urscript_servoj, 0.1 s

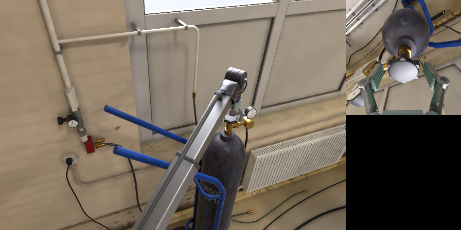R joints 56 119 298 255 0 -113 -27, 565 -750 1474, 7 -9 -99, 49 87 -5, 80. Torso joints 716. Base. Camera -173 -208 2151, 76 -27 -60, -33 -94 0
servoj([0.9691, 2.0812, 0.298, 0.255, 0.0011, -1.9657, -0.4627])
rq_move(42)
set_torso([0.716])
set_base([0.000, 0.000, 0.0000])

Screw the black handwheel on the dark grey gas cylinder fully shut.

servoj([0.9700, 2.0743, 0.298, 0.255, 0.0038, -1.9754, -0.4623])
